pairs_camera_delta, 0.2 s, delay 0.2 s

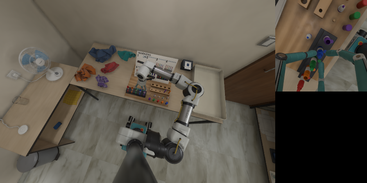R 37 -29 932, 0 36 93, -26 90 -34, 26, tips 0 -19 200, 16 10 199, -17 10 199. Base. Camera 999, 0 -36 -93

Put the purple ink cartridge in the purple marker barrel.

position x=+94 y=-9 z=-25 rotation rx=+0.0 ry=-0.1 rz=+0.0 grip=-1 thumb thumb_x=+0 thumb_y=+0 thumb_z=+0 index index_x=+0 index_y=+0 index_z=+0 middle middle_x=+0 middle_y=+0 middle_z=+0 | base forward=+0 left=+0 turn_left=+0.0
